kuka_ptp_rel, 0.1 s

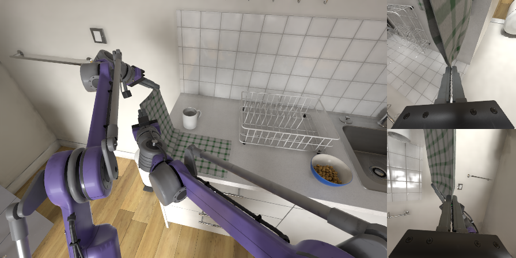R joints -49 17 114 -74 18 71, 516 319 281, 84 53 -14, -53 84 -4, 3. L joints 25 36 80 47 65 -26, 704 339 274, 62 -42 -66, 0 85 -53, 3. Torso joints 332. Camera 37 19 707, 71 16 -69, 22 -98 0

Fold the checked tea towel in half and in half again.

R: PTP_REL {A1 -0.21, A2 0.03, A3 0.56, A4 0.33, A5 1.29, A6 0.00}
R: GRIP(0.0)
L: PTP_REL {A1 -0.75, A2 -0.66, A3 0.73, A4 -1.86, A5 -1.02, A6 0.25}
L: GRIP(4.7)
